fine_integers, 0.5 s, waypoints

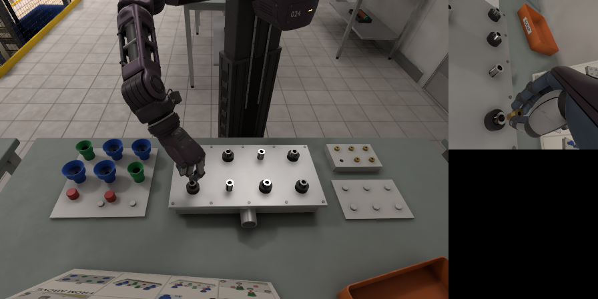R 384 -541 128, 6 -8 -100, 91 42 2, 7, tips 12 28 104, 20 46 105, 5 49 105, -8 36 47, -19 35 43. Base. Camera 706 -670 583, -56 38 -74, 53 85 3
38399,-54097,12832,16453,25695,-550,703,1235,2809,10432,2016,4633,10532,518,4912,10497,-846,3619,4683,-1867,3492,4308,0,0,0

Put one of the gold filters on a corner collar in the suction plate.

38293,-53868,11498,16455,25692,-544,0,1336,3732,10208,1889,4137,10348,498,4335,10244,-852,3630,4651,-1775,3498,4356,-2,-18,-1
